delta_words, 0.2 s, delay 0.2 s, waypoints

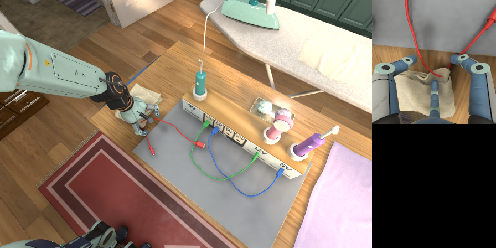R -176 638 341, 22 97 10, -89 24 -40, 72, tips 0 -47 147, 40 22 147, -33 22 145. Base. Camera 661, -3 89 45, 100 3 0

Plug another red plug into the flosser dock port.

R right 14 down 18 away 2 tipnear 1 cw 14 tipright 1 open 37t500496500i511511501m469524499 B500500500
